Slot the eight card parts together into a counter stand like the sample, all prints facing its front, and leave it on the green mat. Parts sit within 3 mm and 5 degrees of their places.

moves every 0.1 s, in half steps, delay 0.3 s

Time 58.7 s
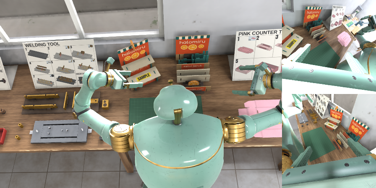C559 R579782432425551541537482591110e638824408 L466786443581551529550467420110e392824423

hold
R500494497e506494487 L500494497e487488487
R501480496e512478463 L501480496e471464466
R501464493e515458450 L499462494502500501500e462440448
R501450493503500500500e514446449 L498450493503500500500e465426445
R500444497e515436453 L498444496e470422452
R500446500e513436462 L500448500e478426464
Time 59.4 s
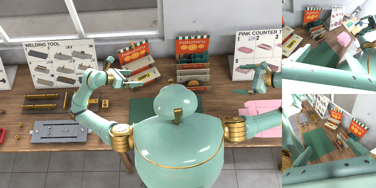C559 R579779432425552541537482591110e640822404 L466783443581551529550467420110e389821420

R500456500e507450472 L499458502e486440470
R500462500e503458477 L499464502e490450474
R500464500499500502500e503458477 L499464502e490448474
R499466502e503460477 L499466502e490450474
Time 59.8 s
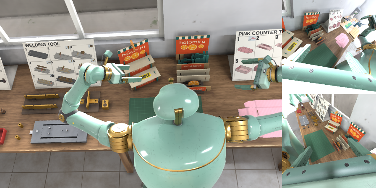C559 R579767431425551542537481591110e643806393 L466771442581551530550467420110e382801408

R500476503e499468479 L499476502e490454468
R500490503e499486486 L499492502e490470471
L500500500499500502500
hold
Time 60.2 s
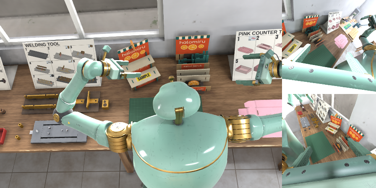C559 R579760432425551541537482591110e644799389 L466764442581551530550467420110e380793404

hold
hold
B500499500
B501492499
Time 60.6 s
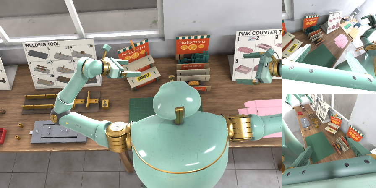C559 R579760432425551541537482591110e644797387 L466764443580552529550467420110e379789401

B503480496
L507498501500500500500 B504468494
B505458492
L506498499 B506452491
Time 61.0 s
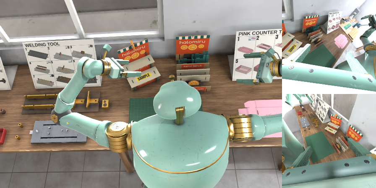C559 R581760432425551541537481591110e645797388 L468764443581551529550467420110e381789401

B506449491
B506450491
B506457492
B505466493
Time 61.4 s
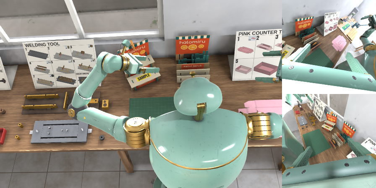C559 R602760433426551543540481590110e663797387 L490764447581551527548467419110e399789406

R493498499 B503478496
hold
hold
hold
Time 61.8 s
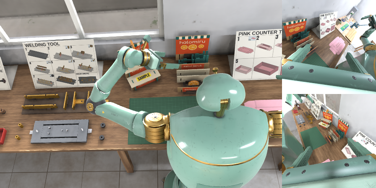C559 R623760434427551545542482589110e684797386 L510764451582552525546467418110e421789413

hold
hold
hold
hold
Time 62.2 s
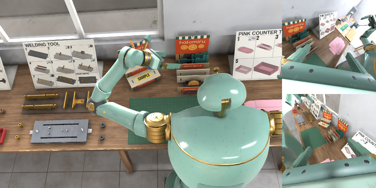C559 R622760434427551545542482589110e685797386 L510764451582551525546467418110e421789413

R490506512495504503500 L487518503501502506500
R481516529489508507500 L476540507501506511500
R470528545481512510500 L459562512502510517500
R461534556477516512500 L448578516503512521494
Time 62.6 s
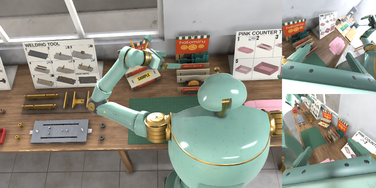C559 R622760434427551545542482589110e685797386 L509765451582552525546467417110e421789413

R452538564473518514500 L442588517504514524500
R447540565471518513500e505460512 L440590516504514527487
R443542562472518508500e497474541 L443588515504512527500
R442540558476516507500e481502573 L446582515504512524487
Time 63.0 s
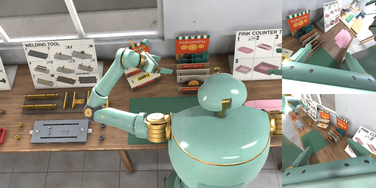C559 R615767445427552544551499586110e685796387 L500779454576561520543475414104e417790404

R434542557475516505500e468518593 L442584517504512524500
R429544555473518501500e457518599 L441586518504514524487
R425546550476518498500e447514599 L440586516502514525500
R425550547477518497500 L440586516504512527487
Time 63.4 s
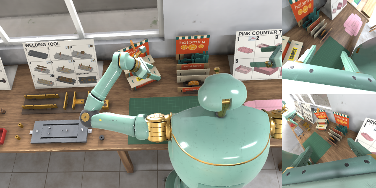C559 R601778460430558542562522575110e682792401 L486801458564575515538486408078e414787394

R425552544477518494500 L441586518504512527500
R423554540478520489500 L441586518504514524468
R423556537479522488500 L452570515503512521500
R425556537483522486500 L465550510503508515500
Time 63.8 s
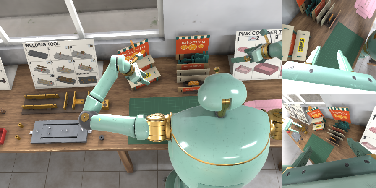C559 R587788469435566539571532563110e673795416 L475817462553584512531494405052e413787393

R431560536484522484500 L481526505502502510500
R434564536487524481500
R439566536491526480500
R445566538494528479500 L500498500500500500500
